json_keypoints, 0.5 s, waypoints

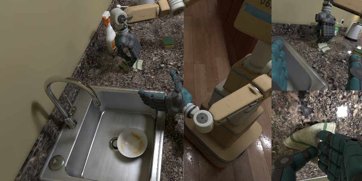R 557 -484 937, -6 12 -99, -65 75 13, 0, tips 0 -11 176, 43 14 182, 14 14 182, -14 14 182, -43 14 182. L 595 -168 989, 0 -99 -11, -97 -2 23, 156, tips 0 97 180, 43 -93 183, 14 -93 183, -14 -93 183, -43 -93 183. Camera 974 258 1650, -32 -56 -77, -81 58 -8
{"right": {"points": [564.4, -498.8, 1055.9, 563.3, -491.7, 935.7, 550.3, -476.7, 938.4], "thumb": [0.0, -10.6, 176.0], "index": [42.7, 14.2, 182.2], "middle": [14.2, 14.2, 182.3], "ring": [-14.2, 14.2, 182.3], "little": [-42.7, 14.1, 182.2]}, "left": {"points": [595.2, -48.5, 1001.9, 508.9, -169.6, 1008.8, 680.6, -165.9, 968.8], "thumb": [0.0, 96.6, 180.2], "index": [42.7, -93.4, 183.4], "middle": [14.2, -93.4, 183.4], "ring": [-14.2, -93.4, 183.4], "little": [-42.7, -93.4, 183.4]}}

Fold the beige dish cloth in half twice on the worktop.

{"right": {"points": [552.9, -484.1, 1052.5, 554.7, -482.1, 932.1, 541.6, -467.0, 933.9], "thumb": [0.0, -0.2, 171.3], "index": [42.7, 8.9, 180.1], "middle": [14.2, 8.9, 180.1], "ring": [-14.2, 8.9, 180.1], "little": [-42.7, 8.9, 180.1]}, "left": {"points": [595.1, -48.4, 1002.0, 508.8, -169.6, 1008.9, 680.6, -165.8, 968.9]}}
